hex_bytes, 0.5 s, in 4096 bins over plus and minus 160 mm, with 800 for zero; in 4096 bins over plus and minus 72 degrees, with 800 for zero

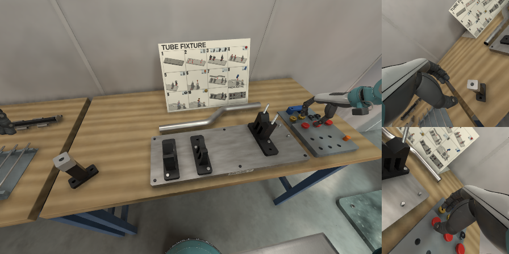R 472 399 405, 0 100 0, -34 0 94, 40, tips 15 19 125, 21 74 126, 4 74 125. L -409 240 175, 0 100 0, 0 0 -100, 47, tips 15 -16 125, 24 -77 126, 6 -78 125. Base. Camera 1338, 0 75 67, 100 0 0

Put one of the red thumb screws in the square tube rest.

78381F8CD80080080096080080080080080080080080080080080080080080080081F800800800800800800800800800800800800
